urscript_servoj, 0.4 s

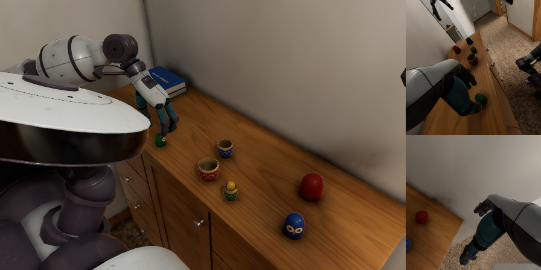R joints 39 113 25 122 -79 71 -138, 587 -369 264, 0 0 -100, 100 0 0, 119, tips 21 -13 152, 30 130 154, 6 130 155. L joints 89 87 -36 132 120 -73 -33, 483 291 76, 0 0 -100, -21 98 0, 50, tips 22 -23 153, 34 -93 155, 9 -93 155. Torso joints 281. Base. Camera 104 -345 608, 52 58 -62, 72 -69 -4
servoj([0.6833, 1.9792, 0.4445, 2.1293, -1.3736, 1.2399, -2.4107]) # right
rq_move(0) # right
set_thumb([0.021, -0.013, 0.152]) # right
set_index([0.030, 0.130, 0.154]) # right
set_middle([0.006, 0.130, 0.155]) # right
servoj([1.5595, 1.5129, -0.6222, 2.3015, 2.0963, -1.2691, -0.5747]) # left
rq_move(149) # left
set_thumb([0.022, -0.023, 0.153]) # left
set_index([0.034, -0.093, 0.155]) # left
set_middle([0.009, -0.093, 0.155]) # left
set_torso([0.281])
set_base([0.000, 0.000, 0.0000])

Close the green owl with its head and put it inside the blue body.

servoj([1.5066, 1.5479, -0.6533, 2.3218, 2.0746, -1.2006, -0.6183]) # left
rq_move(172) # left
set_thumb([0.022, -0.029, 0.153]) # left
set_index([0.034, -0.088, 0.155]) # left
set_middle([0.009, -0.087, 0.155]) # left
set_base([0.000, 0.000, -0.0001])
